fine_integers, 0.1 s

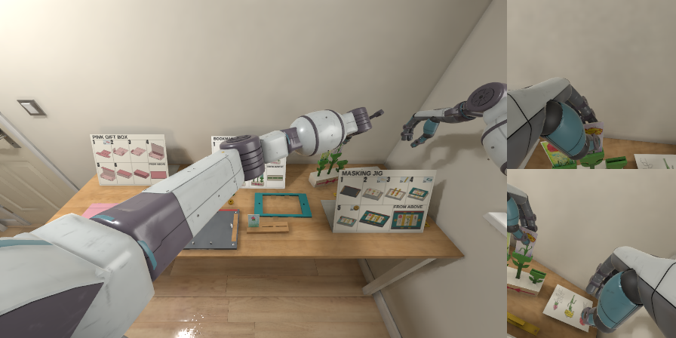R 916 -403 367, 6 1 -100, 94 34 6, 26, tips 21 35 153, 30 81 155, 5 81 154. L 954 -154 297, 37 -35 -86, -75 -65 -5, 13, tips 21 -41 153, 30 -75 154, 6 -75 154. Base. Head 19 42. Camera 113 27 752, 71 24 -66, 33 -95 0
91609,-40293,36673,17825,25301,726,2644,2093,3458,15271,2971,8143,15457,544,8141,15437,95414,-15422,29717,26118,-12144,7390,1297,2130,-4142,15266,3029,-7455,15415,615,-7504,15387,0,0,0,3329,7267

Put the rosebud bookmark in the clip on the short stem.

91601,-40301,36632,17828,25303,722,2661,2093,3466,15271,2967,8158,15391,548,8086,15434,95405,-15430,29696,26117,-12144,7388,2633,2133,-3440,15346,3029,-8189,15411,617,-8169,15442,5,-9,-3,3329,7267
